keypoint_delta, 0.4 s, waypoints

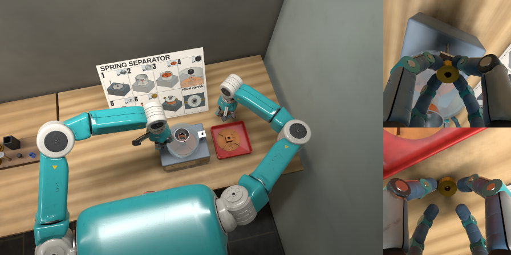R 140 1203 603, 0 100 0, -52 0 85, 36, tips 0 -25 123, 24 0 123, 0 25 123, -24 0 123. L -123 1076 421, 0 100 0, -99 0 17, 20, tips 0 17 122, 15 0 122, 0 -17 122, -18 0 122. Base. Camera 1246, -1 92 40, 100 1 0

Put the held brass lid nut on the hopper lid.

R500500500502500496498500504t500500500i500500500m500500500r500500500 L500506501515500497486500501t500484491i480496488m502524485r520496489 B500500500
